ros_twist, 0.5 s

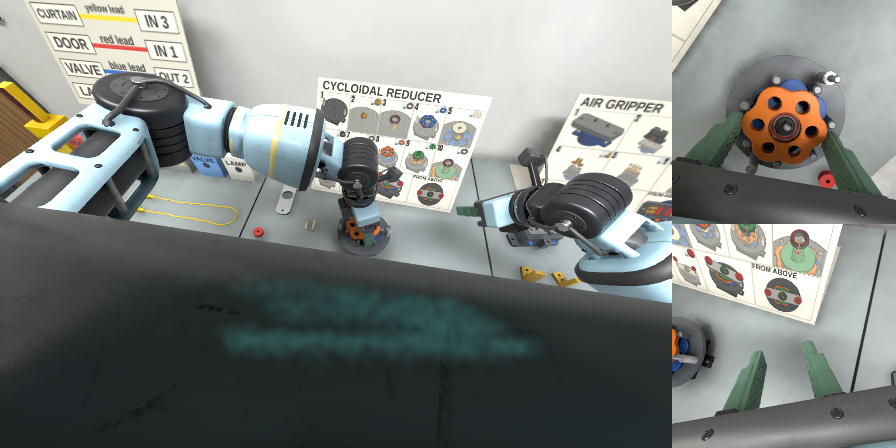R 443 -235 995, 53 28 -80, 47 -88 0, 40. L 400 2 926, 5 -11 -99, -90 -43 0, 85. Base. Camera 78 11 1429, 53 9 -84, 17 -99 0

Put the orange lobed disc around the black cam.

right_twist: {linear: {x: 0.000, y: 0.000, z: 0.000}, angular: {x: 0.00, y: 0.00, z: 0.00}}
right_gripper: {position: 0.040}
left_twist: {linear: {x: 0.002, y: -0.002, z: -0.012}, angular: {x: 0.00, y: 0.00, z: 0.00}}
left_gripper: {position: 0.075}
cmd_vel: {linear: {x: 0.000, y: 0.000}, angular: {z: 0.000}}
